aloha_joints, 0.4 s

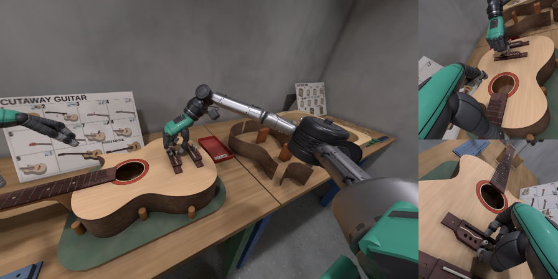R joints 94 45 -79 79 120 -75 -59, 550 -133 992, 0 7 -100, 0 100 7, 12, tips 15 27 124, 16 65 125, 7 43 75, -10 40 66, -21 39 60. L joints 66 51 -28 105 100 -83 -9, 483 154 1102, -6 -27 -96, -53 82 -20, 96, tips 15 12 123, 21 -106 124, 4 -106 125, -13 -107 122, -28 -104 102. Torso joints 233. Base. Camera 144 -42 1305, 74 -41 -53, -45 -89 6
[1.144, 0.897, -0.491, 1.833, 1.746, -1.451, -0.164, 1.00, 0.015, 0.012, 0.123, 0.021, -0.106, 0.124, 0.004, -0.106, 0.125, -0.013, -0.107, 0.122, -0.028, -0.104, 0.102, 1.639, 0.780, -1.379, 1.376, 2.095, -1.305, -1.026, 0.12, 0.015, 0.027, 0.124, 0.016, 0.065, 0.125, 0.007, 0.043, 0.075, -0.010, 0.040, 0.066, -0.021, 0.039, 0.060, 0.233, 0.000, 0.000, 0.000]

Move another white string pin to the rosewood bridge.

[1.144, 0.897, -0.491, 1.833, 1.746, -1.451, -0.164, 1.00, 0.015, 0.012, 0.123, 0.021, -0.106, 0.124, 0.004, -0.106, 0.125, -0.013, -0.107, 0.122, -0.028, -0.104, 0.102, 1.637, 0.785, -1.379, 1.378, 2.095, -1.306, -1.029, 0.13, 0.015, 0.027, 0.124, 0.015, 0.066, 0.125, 0.007, 0.043, 0.075, -0.010, 0.041, 0.066, -0.021, 0.039, 0.060, 0.233, 0.000, 0.000, 0.000]
